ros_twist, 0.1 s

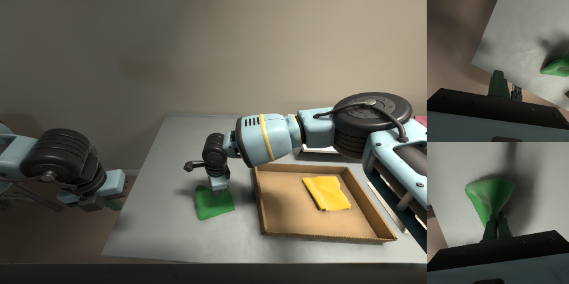R 419 -7 56, -10 0 -100, 97 21 -10, 6. L 322 258 171, 0 0 -100, 22 -98 0, 0. Base. Head 0 46. Camera 161 0 578, 70 0 -72, 0 -100 0

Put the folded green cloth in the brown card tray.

right_twist: {linear: {x: -0.013, y: -0.034, z: 0.126}, angular: {x: 0.00, y: 0.33, z: -0.12}}
right_gripper: {position: 0.007}
left_twist: {linear: {x: 0.000, y: 0.000, z: 0.000}, angular: {x: 0.00, y: 0.00, z: 0.00}}
left_gripper: {position: 0.000}
cmd_vel: {linear: {x: 0.000, y: 0.000}, angular: {z: 0.00}}
head: {pan: 0.00, tilt: 0.00}
